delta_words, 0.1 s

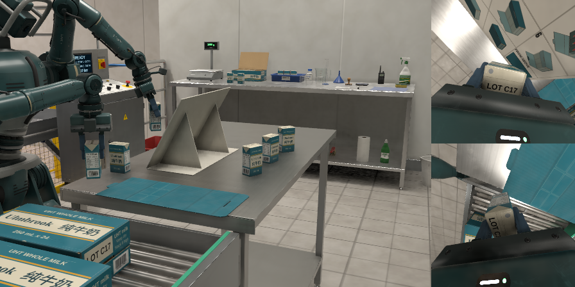R -363 340 1316, 0 100 0, 98 0 18, 40. L -226 282 1734, 33 94 9, 24 0 -97, 63. Base. Camera 471, 0 23 97, 100 0 0

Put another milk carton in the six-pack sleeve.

R right 1 up 2 near 5 cw 4 close 4 L left 1 up 1 close 4 B500500500
